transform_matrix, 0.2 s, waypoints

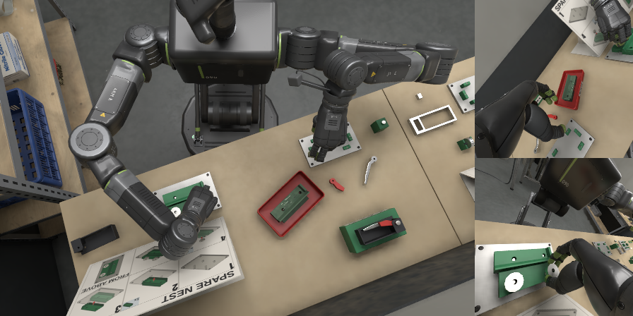R 483 -67 60, 0 0 -100, -94 34 0, 20, tips 16 28 124, 24 63 125, 6 65 125, -10 43 56, -22 42 51. L 331 247 192, 0 0 -100, -100 8 0, 52, tips 15 -13 124, 23 -80 125, 6 -81 125, -10 -41 66, -21 -39 59. Base. Camera 574 45 1009, -23 0 -97, -1 100 0
right matrix: -0.340 -0.941 -0.001 0.483 -0.941 0.340 0.002 -0.067 -0.002 0.001 -1.000 0.060; gripper: 0.020; thumb: 0.016 0.028 0.124; index: 0.024 0.063 0.125; middle: 0.006 0.065 0.125; ring: -0.010 0.043 0.056; little: -0.022 0.042 0.051
left matrix: -0.075 -0.997 -0.002 0.331 -0.997 0.075 -0.001 0.247 0.001 0.001 -1.000 0.192; gripper: 0.052; thumb: 0.015 -0.013 0.124; index: 0.023 -0.080 0.125; middle: 0.006 -0.081 0.125; ring: -0.010 -0.041 0.066; little: -0.021 -0.039 0.059
base: 0.000 0.000 0.000

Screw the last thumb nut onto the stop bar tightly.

right matrix: -0.340 -0.941 0.000 0.483 -0.941 0.340 0.002 -0.068 -0.002 0.001 -1.000 0.059; gripper: 0.006; thumb: 0.016 0.045 0.119; index: 0.023 0.056 0.123; middle: 0.006 0.056 0.122; little: -0.021 0.041 0.051
left matrix: -0.075 -0.997 -0.002 0.330 -0.997 0.075 -0.001 0.246 0.001 0.001 -1.000 0.192; middle: 0.006 -0.081 0.126; ring: -0.010 -0.041 0.067
